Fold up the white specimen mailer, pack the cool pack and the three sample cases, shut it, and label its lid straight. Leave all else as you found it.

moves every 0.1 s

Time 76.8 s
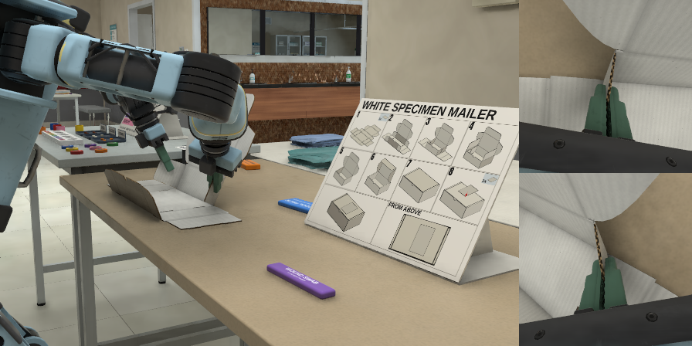C510 R473573593496583556589529465002e479510487 L438571650540591509537493407002e366489693

R495499502493514497500 L498505504497510499500
R495499503493514498500 L498505505497509499500
R496500503493513498500 L498505505497509499500
R496500504493513498500e505499522 L498505505497509499500
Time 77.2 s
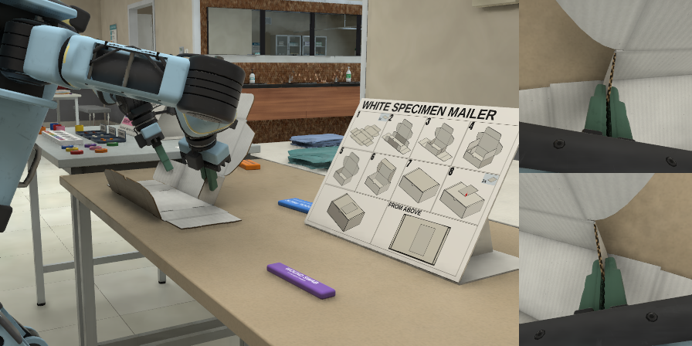C510 R471572594512587548580520444002e480511493 L438571651544590497522486403002e359490696

R495500504493514498500 L499505505497509499500
R495500504493514497500 L499505504497509499500
R495500504494513497500 L500505504497509499500
R496500504494513498500 L500504504498507499500e496498501
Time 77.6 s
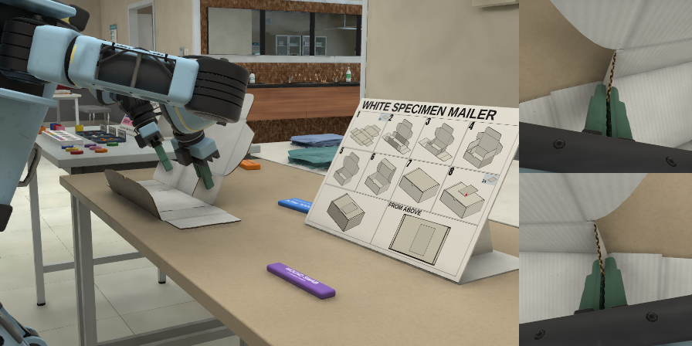C510 R469571595526590535566510426002e482512503 L437571652546588486508480402002e354490697

R497501505494513498500 L500504503499505500500
R497501506493513498500 L500504502500503500500
R497501506493513498500 L500504502
R497501505494513498500
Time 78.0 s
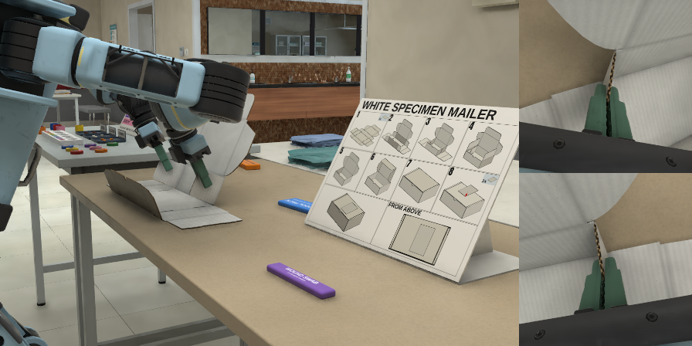C510 R468571597537591520549499413002e482513516 L437571653546587483505479402002e353489698

R496501505494513498500
R497501505494513498500e497500530
R498502506494513498500
R498502506494513498500
